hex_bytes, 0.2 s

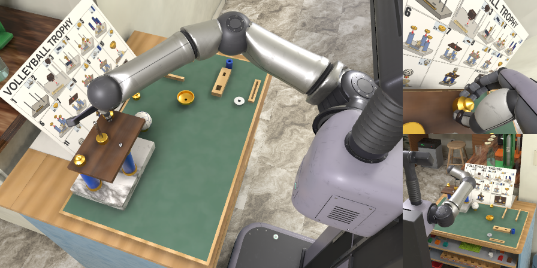R -247 689 534, 0 100 1, -41 -1 91, 18, tips 12 23 104, 19 52 105, 5 55 105, -8 36 47. Base. Camera 866, 0 83 56, 100 1 0

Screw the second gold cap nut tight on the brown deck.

8027FC7F47EC8008A2F6F800800800800800800800800800800800800800800800
